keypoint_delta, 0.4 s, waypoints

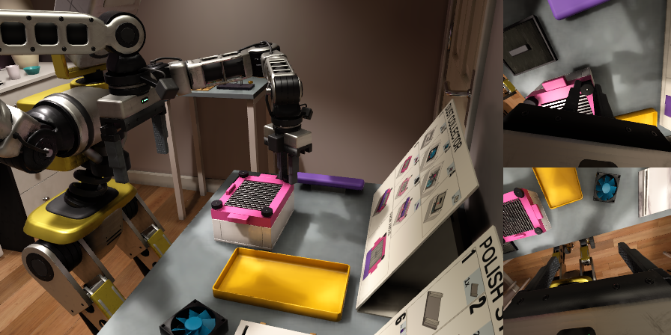R -200 287 661, 0 100 0, -37 0 -93, 110. L 61 453 903, 0 100 0, 63 0 -78, 23. Base. Camera 1351, -2 43 90, 100 6 0

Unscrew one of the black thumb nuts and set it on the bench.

L501500500497500505499500495 B500500500
